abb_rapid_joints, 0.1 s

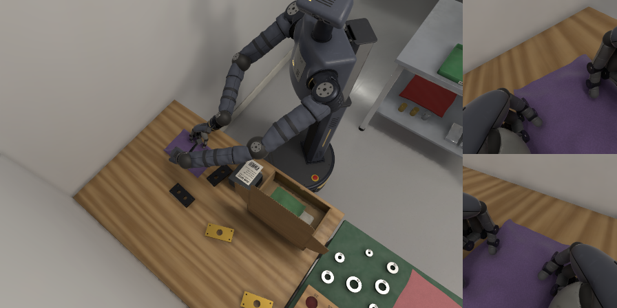R joints 56 -5 -82 64 10 -75 125, 617 121 18, 29 37 -88, 79 -62 -1, 34, tips 15 13 124, 15 81 126, 7 44 74, -10 41 66, -21 39 60. L joints 65 22 -68 33 103 -56 -46, 689 190 18, -15 -14 -98, -71 71 1, 33, tips 15 -14 124, 15 -80 126, 7 -43 74, -10 -40 66, -21 -39 60. Torso joints 731. Base. Camera 493 890 1386, -2 -45 -89, -99 15 -5
T_ROB_R: MoveAbsJ [55.5,-5.0,-82.1,63.7,9.7,-74.5,124.7], vmax, fine, tool0;
T_ROB_R: g_MoveTo 34.0;
T_ROB_R: Set_thumb [15.1,13.1,124.2];
T_ROB_R: Set_index [15.1,80.6,125.7];
T_ROB_R: Set_middle [6.6,43.7,73.8];
T_ROB_R: Set_ring [-9.6,40.6,65.7];
T_ROB_R: Set_little [-21.4,39.1,59.7];
T_ROB_L: MoveAbsJ [64.7,22.1,-68.1,33.4,102.6,-56.1,-46.1], vmax, fine, tool0;
T_ROB_L: g_MoveTo 33.1;
T_ROB_L: Set_thumb [14.7,-13.5,124.3];
T_ROB_L: Set_index [15.3,-79.7,125.7];
T_ROB_L: Set_middle [6.5,-43.5,74.0];
T_ROB_L: Set_ring [-9.8,-40.1,66.0];
T_ROB_L: Set_little [-21.3,-39.0,59.6];
Set_torso [730.8];
Set_base [0.0,0.0,0.0];

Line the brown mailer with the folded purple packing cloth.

T_ROB_R: MoveAbsJ [55.5,-5.0,-82.0,63.8,9.7,-74.6,124.6], vmax, fine, tool0;
T_ROB_R: Set_index [15.2,80.7,125.7];
T_ROB_R: Set_middle [6.6,43.7,73.9];
T_ROB_R: Set_ring [-9.6,40.6,65.9];
T_ROB_R: Set_little [-21.2,38.9,59.7];
T_ROB_L: MoveAbsJ [64.8,22.1,-68.0,33.3,102.8,-56.2,-46.2], vmax, fine, tool0;
T_ROB_L: g_MoveTo 33.5;
T_ROB_L: Set_thumb [14.9,-12.9,124.2];
T_ROB_L: Set_middle [6.1,-43.5,73.8];
T_ROB_L: Set_ring [-9.8,-40.1,65.6];
T_ROB_L: Set_little [-20.7,-39.1,59.1];
